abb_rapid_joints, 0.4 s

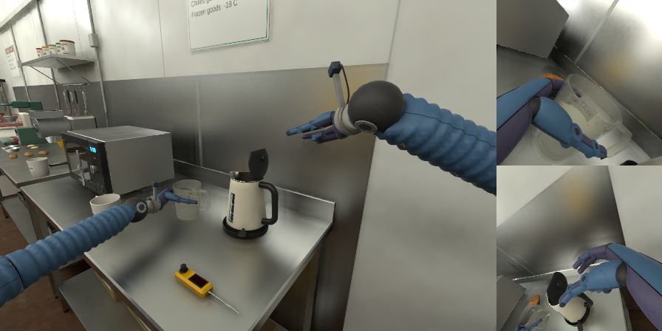R joints 98 60 -61 125 -131 82 -37, 717 -237 403, 71 60 -36, 60 -79 -14, 60, tips 15 4 143, 24 79 142, 6 79 142, -9 32 70. L joints 78 33 -74 68 100 -11 57, 1044 93 87, 25 -95 -19, -97 -26 0, 105, tips 14 20 141, 23 -100 142, 5 -100 143, -11 -103 137. Torso joints 305. Camera 127 -14 496, 95 -14 -29, -14 -99 1
T_ROB_R: MoveAbsJ [97.6,59.8,-61.3,124.9,-131.1,81.6,-36.9], vmax, fine, tool0;
T_ROB_R: g_MoveTo 60.1;
T_ROB_R: Set_thumb [14.8,3.9,143.3];
T_ROB_R: Set_index [24.1,79.0,142.0];
T_ROB_R: Set_middle [6.2,79.1,142.4];
T_ROB_R: Set_ring [-8.5,31.7,70.2];
T_ROB_L: MoveAbsJ [77.7,32.9,-73.6,67.9,100.3,-10.8,57.2], vmax, fine, tool0;
T_ROB_L: g_MoveTo 105.1;
T_ROB_L: Set_thumb [14.1,20.0,140.7];
T_ROB_L: Set_index [22.6,-100.2,142.2];
T_ROB_L: Set_middle [5.3,-100.0,143.3];
T_ROB_L: Set_ring [-11.0,-102.9,137.3];
Set_torso [305.3];

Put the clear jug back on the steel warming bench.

T_ROB_R: Set_thumb [14.8,3.3,143.1];
T_ROB_R: Set_index [24.1,79.0,141.9];
T_ROB_R: Set_ring [-8.5,31.7,70.3];
T_ROB_L: MoveAbsJ [77.7,32.9,-73.6,67.9,100.2,-10.8,57.3], vmax, fine, tool0;
T_ROB_L: g_MoveTo 92.8;
T_ROB_L: Set_thumb [14.1,15.0,142.7];
T_ROB_L: Set_index [22.6,-95.2,143.3];
T_ROB_L: Set_middle [5.3,-96.0,143.3];
T_ROB_L: Set_ring [-11.0,-101.9,137.3];
